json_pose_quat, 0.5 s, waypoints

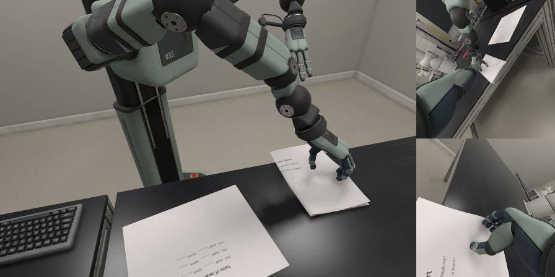R 593 -37 829, 0 0 -100, 98 20 0, 46, tips 13 11 104, 17 68 105, 3 70 106, -10 68 103. L 412 170 968, 0 -1 -100, -58 81 -1, 23, tips 47 -87 62, 22 -121 81, 4 -125 91, -15 -122 82. Camera 627 -519 1258, -50 62 -60, 82 57 -9
{"right": {"position": [0.593, -0.037, 0.829], "rotation": [0.000, -0.633, -0.774, 0.000], "gripper": 0.046, "thumb": [0.013, 0.011, 0.104], "index": [0.017, 0.068, 0.105], "middle": [0.003, 0.070, 0.106], "ring": [-0.010, 0.068, 0.103]}, "left": {"position": [0.412, 0.170, 0.968], "rotation": [0.001, -0.305, 0.952, -0.003], "gripper": 0.023, "thumb": [0.047, -0.087, 0.062], "index": [0.022, -0.121, 0.081], "middle": [0.004, -0.125, 0.091], "ring": [-0.015, -0.122, 0.082]}}

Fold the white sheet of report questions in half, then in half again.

{"right": {"position": [0.540, -0.100, 0.845], "rotation": [-0.036, -0.521, -0.852, 0.029], "gripper": 0.054, "thumb": [0.013, 0.007, 0.104], "index": [0.017, 0.073, 0.105], "middle": [0.003, 0.073, 0.105], "ring": [-0.010, 0.073, 0.103]}, "left": {"position": [0.411, 0.170, 0.968], "rotation": [0.002, -0.306, 0.952, -0.003], "gripper": 0.024, "index": [0.023, -0.120, 0.082], "middle": [0.004, -0.128, 0.086]}}
